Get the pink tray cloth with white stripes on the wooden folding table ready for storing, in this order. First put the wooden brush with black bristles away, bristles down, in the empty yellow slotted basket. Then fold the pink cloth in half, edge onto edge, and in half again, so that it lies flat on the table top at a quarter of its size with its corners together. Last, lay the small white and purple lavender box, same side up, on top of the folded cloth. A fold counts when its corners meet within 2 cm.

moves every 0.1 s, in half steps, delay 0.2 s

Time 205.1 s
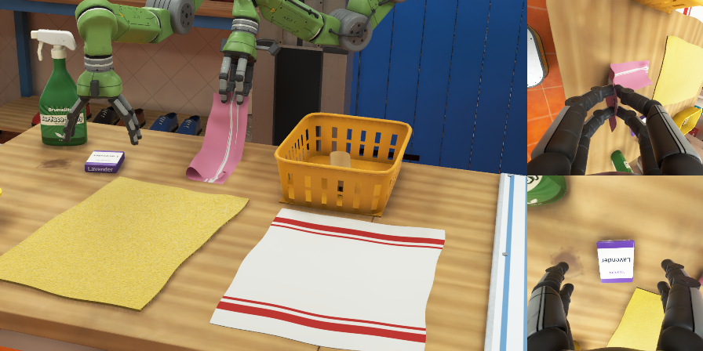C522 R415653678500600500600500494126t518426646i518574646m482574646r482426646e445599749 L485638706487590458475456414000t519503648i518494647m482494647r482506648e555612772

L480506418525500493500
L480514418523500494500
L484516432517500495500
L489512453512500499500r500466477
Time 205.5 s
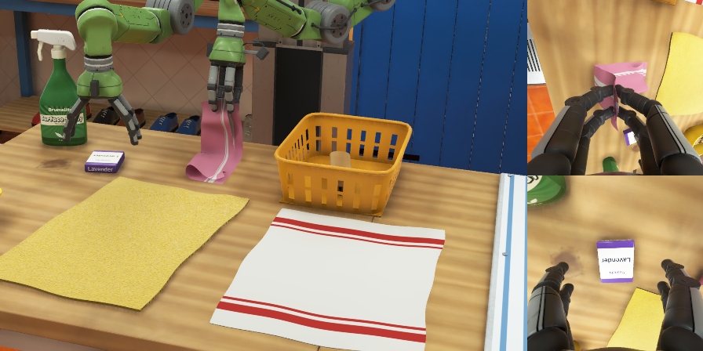C522 R415653678500600500600500494126t518426646i518574646m482574646r482426646e446599749 L480639689493597476473475407000t518504648i518494647m482495647r482506648e540604756

L496506478
L498500494500500500500
L502498501m500532479
hold
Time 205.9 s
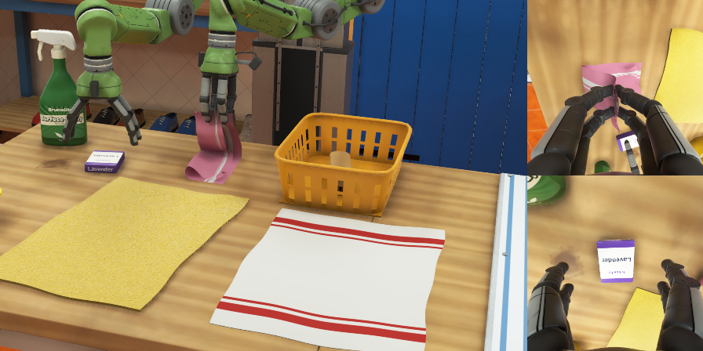C522 R415653678500600500600500494126t518426646i518574646m482574646r482426646e446599749 L477641681495599484472483405000t519504648i518494647m482495647r482506648e533599745

hold
hold
hold
L502500501
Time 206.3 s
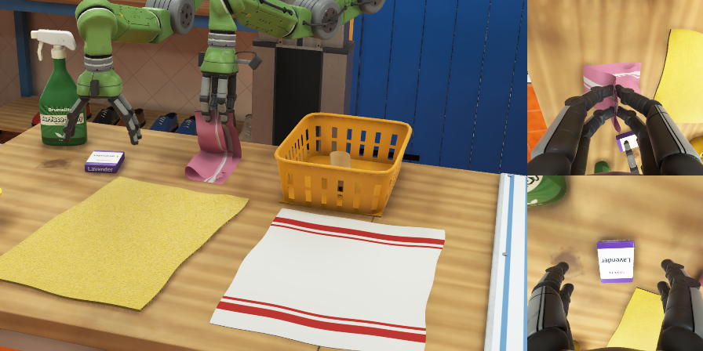C522 R415653678500600500600500494126t518426646i518574646m482574646r482426646e446599749 L477641681495598483472483406000t519504648i518494647m482495647r482506648e533599745

hold
hold
hold
hold
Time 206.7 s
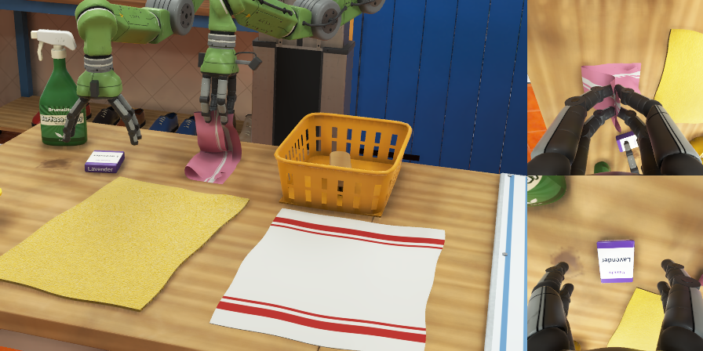C522 R415653678500600500600500494126t518426646i518574646m482574646r482426646e446599749 L477641681495598483472482406000t519504648i518494647m482495647r482506648e533599745

hold
hold
hold
hold
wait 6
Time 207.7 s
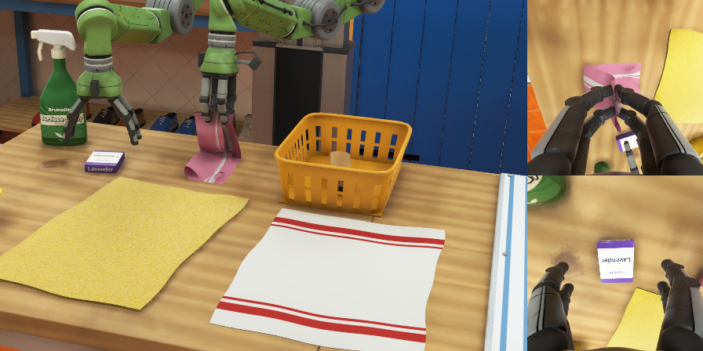C522 R415653678500600500600500494126t518426646i518574646m482574646r482426646e446599749 L477641681495598483472482406000t519504648i518494647m482495647r482506648e533599745

hold
hold
hold
hold
hold
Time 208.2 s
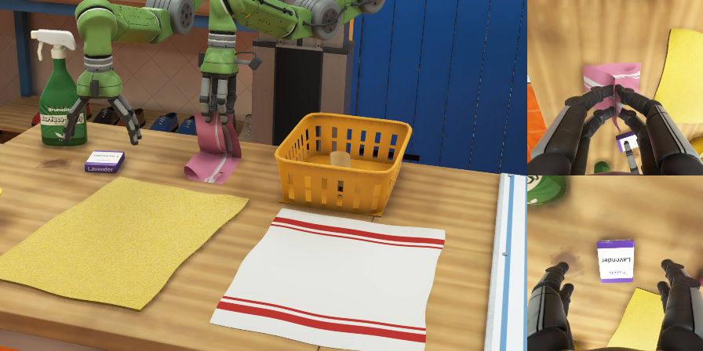C522 R415653678500600500600500494126t518426646i518574646m482574646r482426646e446599749 L477641681495598483472482406000t519504648i518494647m482495647r482506648e533599745

hold
hold
hold
hold
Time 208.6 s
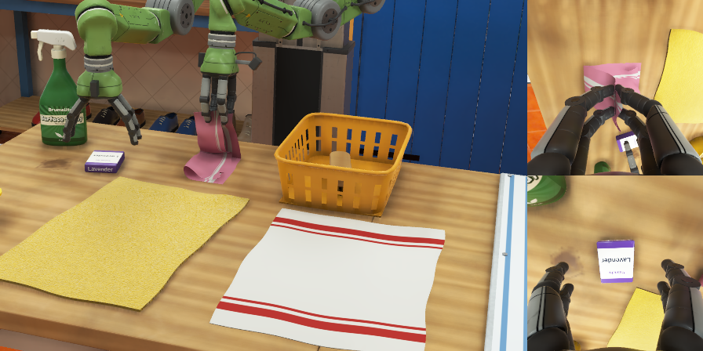C522 R415653678500600500600500494126t518426646i518574646m482574646r482426646e446599749 L477641681495598483472482406000t519504648i518494647m482495647r482506648e533599745

hold
hold
hold
hold
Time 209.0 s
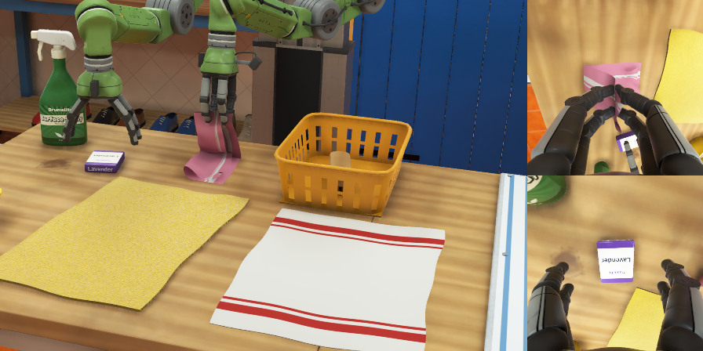C522 R415653678500600500600500494126t518426646i518574646m482574646r482426646e446599749 L477641681495598483472482406000t519504648i518494647m482495647r482506648e533599745

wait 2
L502508493504500499500
L500520485508498498500
L496534470514498496500
L491546461518498497500
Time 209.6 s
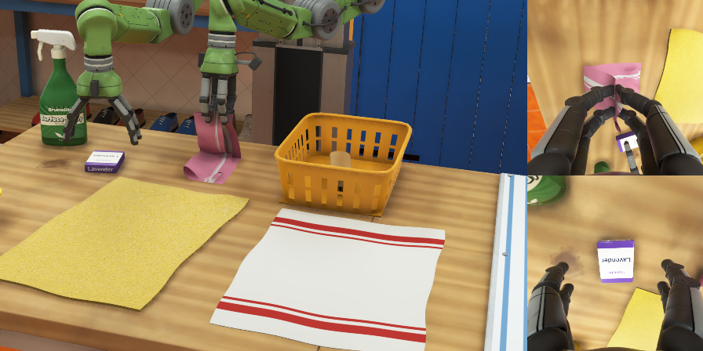C522 R415653678500600500600500494126t518426646i518574646m482574646r482426646e446599749 L477642680496599484472483405000t519504648i518494647m482495647r482506648e533599744

L490552457518496497500
L491552459514496496500
L493546467510498497500
L496540476508500500500
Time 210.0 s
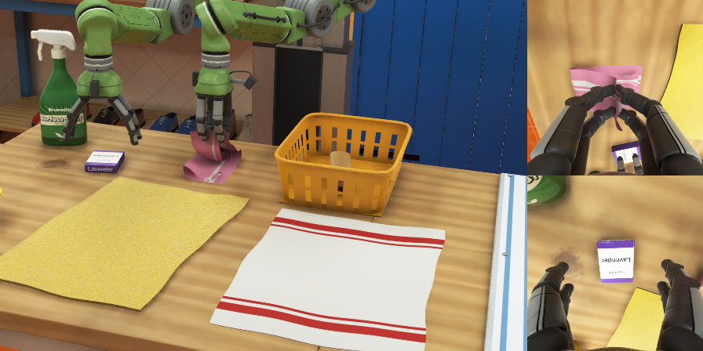C522 R415653678500600500600500494126t518426646i518574646m482574646r482426646e446599749 L476651673499600495474495404000t519504648i518494647m482495646r482506648e527595735

L497536482506500500500
L498530484
L499524488502500501500
L500516494
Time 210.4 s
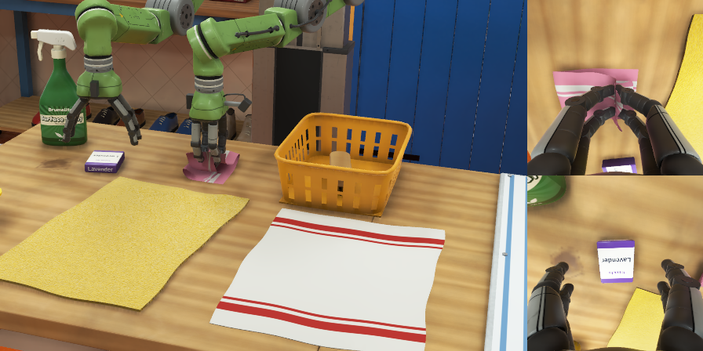C522 R415653678500600500600500494126t518426646i518574646m482574646r482426646e446600749 L474660667501600502474503403000t519504648i518494647m482495646r482506648e522590726

L501506498
hold
hold
hold
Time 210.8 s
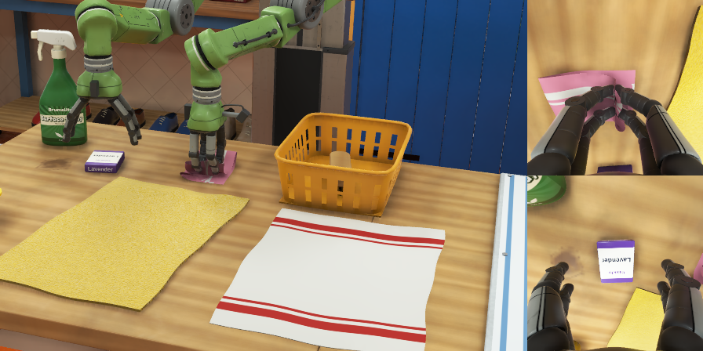C522 R415653678500600500600500494126t518426646i518574646m482574646r482426646e446599749 L473664665501600504474504404000t519504648i518494647m482495646r482506648e521588723

hold
hold
L505496503
hold
hold
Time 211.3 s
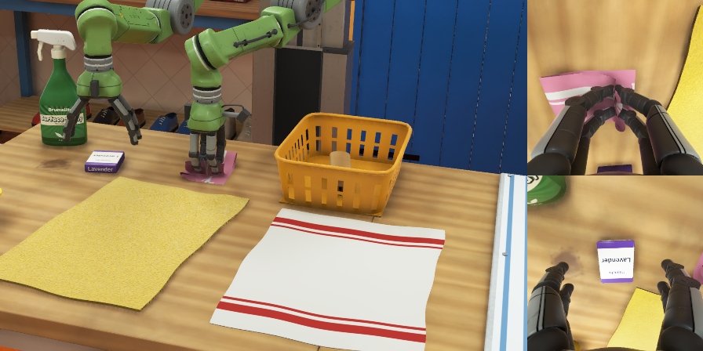C522 R415653678500600500600500494126t518426646i518574646m482574646r482426646e446599749 L473664665501600504474504404000t519504648i518494647m482495646r482506648e521588723

hold
hold
hold
hold
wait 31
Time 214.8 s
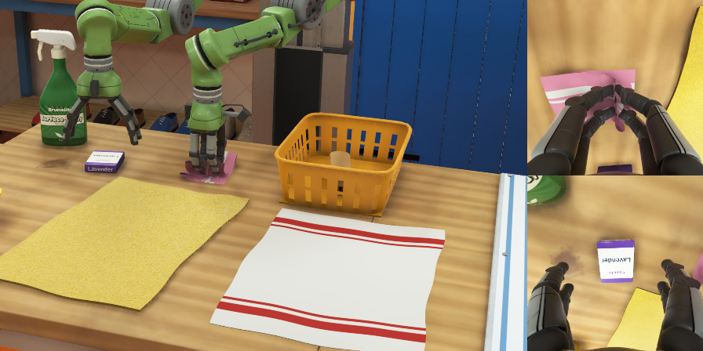C522 R415653678500600500600500494126t518426646i518574646m482574646r482426646e446599749 L474664665501600504474504404000t519504648i518494647m482495646r482506648e521588723

hold
hold
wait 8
L506498500
L508498498
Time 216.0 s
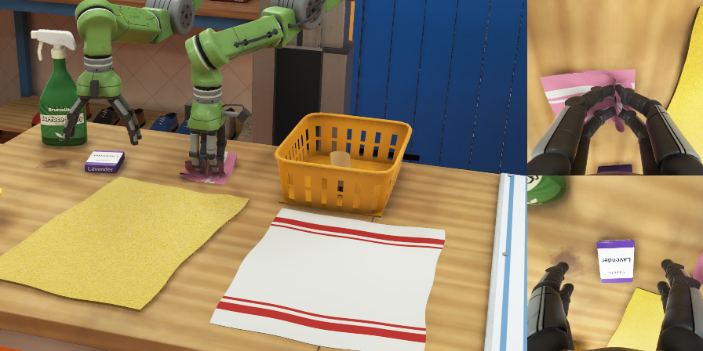C522 R415653678500600500600500494126t518426646i518574646m482574646r482426646e446599749 L474664665501600504474504404000t519504648i518494647m482495646r482506648e521588723

hold
hold
hold
hold
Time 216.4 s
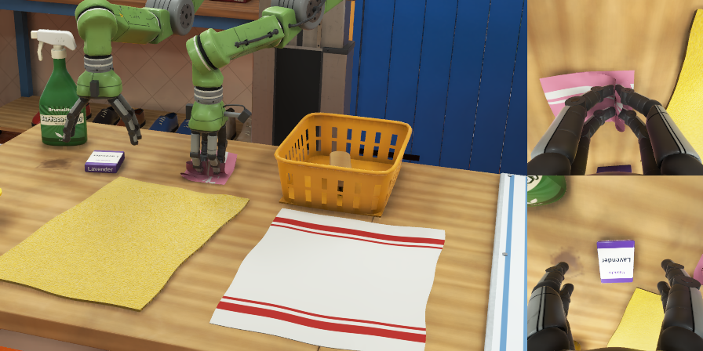C522 R415653678500600500600500494126t518426646i518574646m482574646r482426646e446599749 L474664665501600504474504404000t519504648i518494647m482495646r482506648e521588723

L503494503t500476485i500531480m500529481r500468479
L503490503t500491492i500516490m500514491r500484489
L502482501t500512498i500492498m500490499r500508497e496486493
L504472501t500517499i500479500m500478501r500520499e496484495
Re499494496 L504454501t500522500i500476502m500476502r500521500e499480498
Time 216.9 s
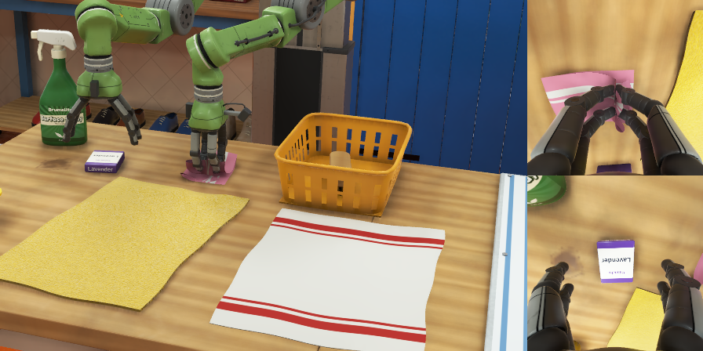C522 R415653678500600500600500494126t518426646i518574646m482574646r482426646e446599749 L474663665501600504474504403000t519505647i518495646m482495645r482508647e521588723

L509442504t500515500i500483501m500484501r500515501
L529434507498500501500t500506500i500494500m500494500r500506500
L553434513496500501500r500501500
L586444520494500500500m500501500
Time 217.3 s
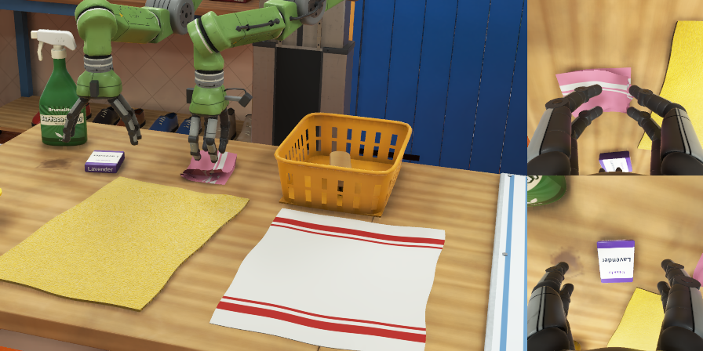C522 R415653678500600500600500494126t518426646i518574646m482574646r482426646e446599749 L475654664500600503474503403039t519528646i518472646m482473647r482527647e522585723

L611452526492502500500i500501500
L626458530492502500500
L628460529492502502500
L626462528494502502500
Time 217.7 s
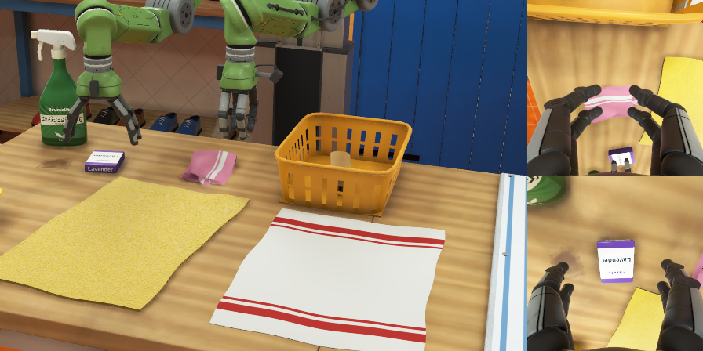C522 R415653678500600500600500494126t518426646i518574646m482574646r482426646e446599749 L493642668499600497473497404038t519527646i518473646m482473646r482528647e534591732

Re499500496 L615466527494502500500e560498552
R501498502 L589474521496502499500
L560482515498502499500
L531492506
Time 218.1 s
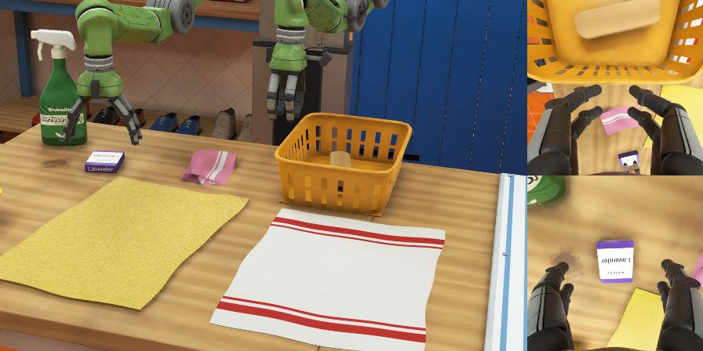C522 R415653678500600500600500494126t518426646i518574646m482574646r482426646e446599749 L516635673496600491473490404038t519527646i518473646m482473646r482528647e549594745

L511498503
L502500501
hold
hold
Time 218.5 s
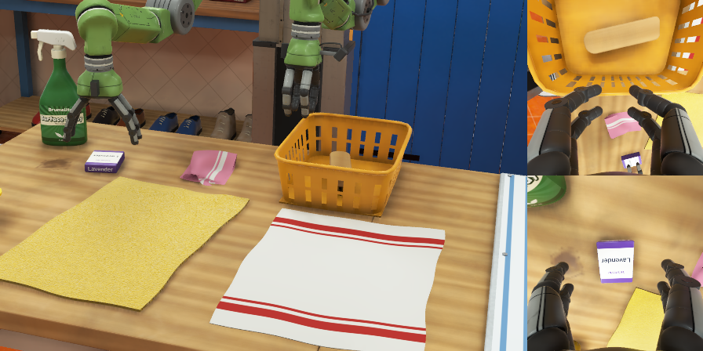C522 R415653678500600500600500494126t518426646i518574646m482574646r482426646e445599749 L522633674497599490472490405038t519527646i518473646m482473646r482528647e553594749

hold
L501500504
hold
hold
hold
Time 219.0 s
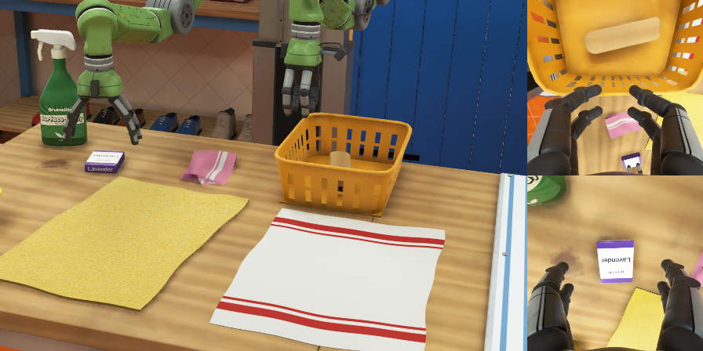C522 R415653678500600500600500494126t518426646i518574646m482574646r482426646e446599749 L522633674497600491472490405038t519527646i518473646m482473646r482528647e553593748

hold
hold
hold
hold
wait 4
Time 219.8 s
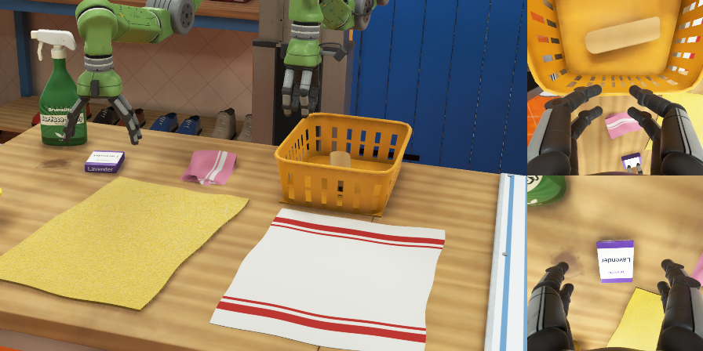C522 R415653678500600500600500494126t518426646i518574646m482574646r482426646e446599749 L522633674497600491472490405038t519527646i518473646m482473646r482528647e553593749

L486500495499508498500
L469502486499518496500
L443506472500532492500
L423510459499544490500
L409520454499552490500
L407534455499554490500
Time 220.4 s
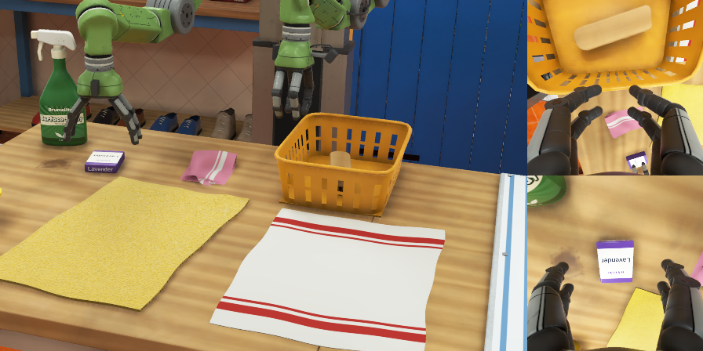C522 R415653678500600500600500494126t518426646i518574646m482574646r482426646e446599749 L516634671499600491460491409038t519527646i518473646m482473646r482528647e549592744

L409552456497554490500
L414568459495550491500
L422576463494546491500
L431574467494542493500
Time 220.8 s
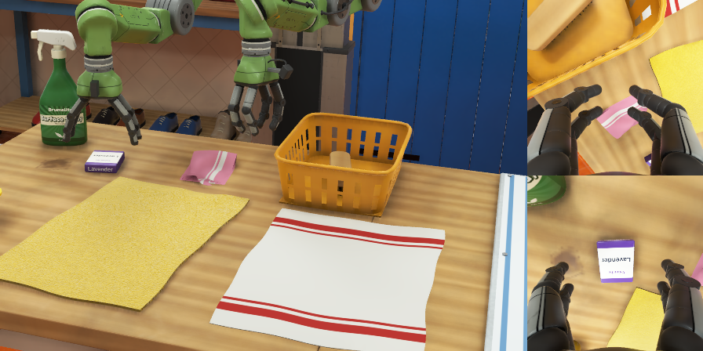C522 R415653678500600500600500494126t518426646i518574646m482574646r482426646e446599749 L497641661504600492429497429038t519527646i518473646m482473646r482528647e536587732

L448558475495532497500
L464538483496522499500
L483518492496512501500
hold
